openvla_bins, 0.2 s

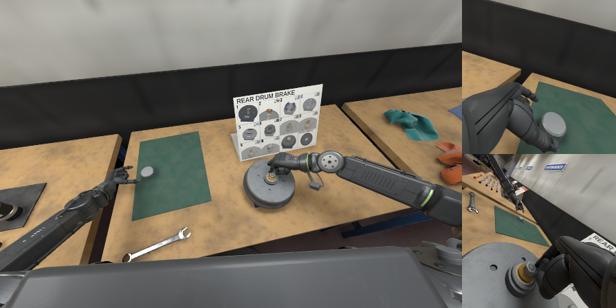R 157 69 596, -33 50 80, -85 -53 -1, 0, tips 18 37 68, 14 43 105, 5 37 63, -9 34 56, -19 32 50. L -412 84 655, 61 -11 79, 67 60 -43, 51, tips 12 4 104, 13 -83 105, 6 -37 62, -8 -34 56, -18 -33 50. Base. Head -3 54. Camera 650, 0 -58 -81

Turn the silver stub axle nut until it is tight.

134 129 127 128 128 128 0 128 128 128 129 127 128 128 128 128 128 128 128 128 128 128 128 128 127 128 128 128 162 128 128 128 128 128 128 128 128 128 128 128 128 128 128 128 128 128 128 128 128
